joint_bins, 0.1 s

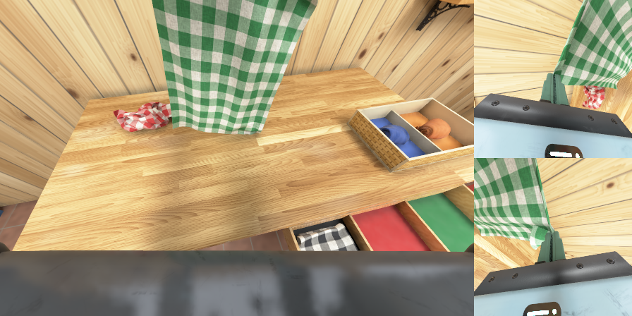R joints 146 30 -74 98 -118 88 -19, 608 -114 1257, 86 6 -50, 50 -12 86, 2. L joints 148 26 -70 92 -119 94 -31, 606 123 1298, 86 -1 -50, -50 0 -86, 2. Torso joints 358. Base. Head 0 55. Camera 203 0 1248, 57 0 -82, 0 -100 0

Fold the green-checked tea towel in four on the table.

121 129 128 134 123 124 141 0 128 128 128 128 128 128 128 0 128 128 128 128 128 128
